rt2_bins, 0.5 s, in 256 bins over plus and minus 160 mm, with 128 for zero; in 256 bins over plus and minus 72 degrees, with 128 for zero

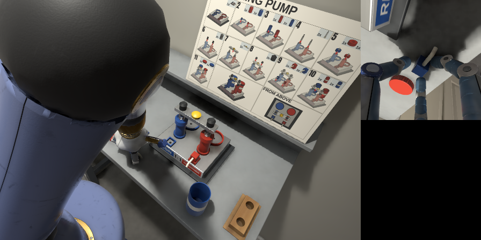R 376 73 26, 17 21 -96, -98 16 -14, 36, tips 0 -26 147, 23 13 147, -22 13 147. Base. Camera 105 -231 589, 61 32 -73, 54 -84 8

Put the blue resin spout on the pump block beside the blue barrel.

0 128 128 127 128 128 128 209 128 132 128 124 126 128 131 126 128 128 128 128
